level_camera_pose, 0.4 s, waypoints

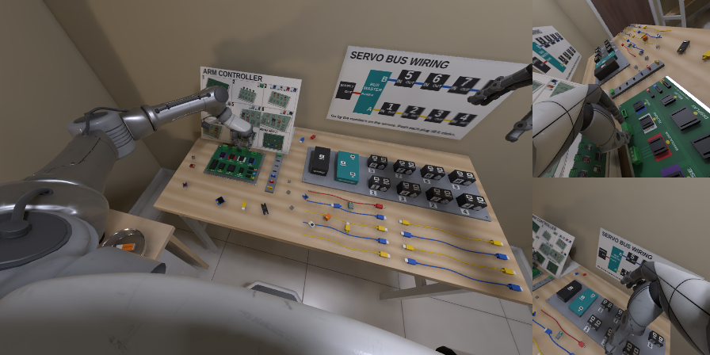R 485 260 348, -30 96 2, 8 0 100, 104, tips 9 -10 133, 25 112 135, 6 113 135, -11 113 131. L -96 605 589, 2 100 0, -98 2 17, 6, tips 16 -34 134, 18 -65 135, 7 -49 68, -11 -47 60. Base. Head 14 54. Camera 650, 0 82 58, 100 0 0
R621565337470596502508500600104t500500500i500500500m500500500r500500500 L476651397502600500402502517006t500500500i500500500m500500500r500500500 B500500500 E500500

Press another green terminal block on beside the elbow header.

R621565337471596502508500600104 L476653397502600500402502517000t502483495i502516494m500501501r500501500 E505496
